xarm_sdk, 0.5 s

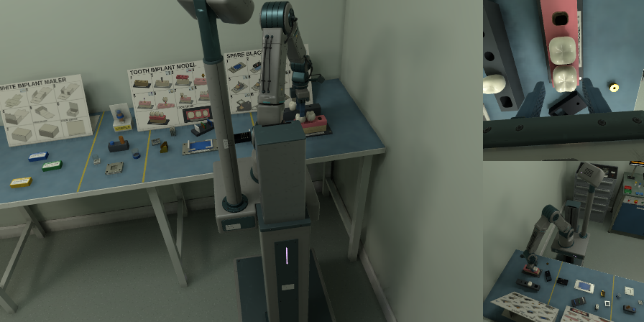R 427 -183 121, 0 0 -100, -100 -2 0, 54. Base. Camera -993 124 1032, 78 -1 -63, -9 -99 -10
arm.set_servo_cartesian([426.9, -182.7, 120.5, 179.9, 0.1, -88.8])
arm.set_gripper_position(414)
base.move(0.0, 0.0, 0.0)

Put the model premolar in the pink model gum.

arm.set_servo_cartesian([518.1, -176.3, 137.3, 179.8, 0.2, -88.7])
